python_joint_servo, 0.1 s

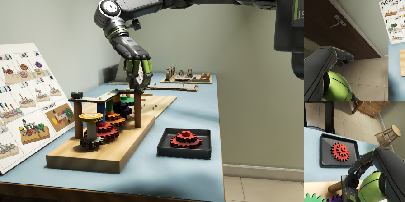R joints 100 68 -114 90 130 -81 -104, 388 -341 973, 0 0 -100, -46 89 0, 22, tips 13 28 124, 24 65 125, 6 65 125, -10 40 60, -21 40 54. L joints 107 6 -63 96 71 -116 81, 424 -46 1273, 0 0 -100, -100 0 0, 96, tips 15 12 123, 21 -106 124, 4 -106 125, -13 -107 122, -28 -104 102. Torso joints 476. Base. Camera 665 492 1108, -35 -91 -20, -93 36 0
right.servo_j([1.738, 1.187, -1.997, 1.576, 2.277, -1.419, -1.818])
right.gripper.move(0.022)
right.move_thumb(0.013, 0.028, 0.124)
right.move_index(0.024, 0.065, 0.125)
right.move_middle(0.006, 0.065, 0.125)
right.move_ring(-0.010, 0.040, 0.060)
right.move_little(-0.021, 0.040, 0.054)
left.servo_j([1.873, 0.099, -1.097, 1.673, 1.239, -2.018, 1.415])
left.gripper.move(0.096)
left.move_thumb(0.015, 0.012, 0.123)
left.move_index(0.021, -0.106, 0.124)
left.move_middle(0.004, -0.106, 0.125)
left.move_ring(-0.013, -0.107, 0.122)
left.move_little(-0.028, -0.104, 0.102)
torso.move(0.476)
base.move(0.000, 0.000, 0.000)

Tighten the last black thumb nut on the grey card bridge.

right.servo_j([1.744, 1.362, -1.975, 1.736, 2.223, -1.159, -1.425])
right.gripper.move(0.007)
right.move_thumb(0.017, 0.045, 0.119)
right.move_index(0.023, 0.058, 0.123)
right.move_middle(0.005, 0.058, 0.122)
right.move_ring(-0.010, 0.041, 0.058)
right.move_little(-0.021, 0.041, 0.052)
left.servo_j([1.872, 0.101, -1.097, 1.677, 1.240, -2.018, 1.417])
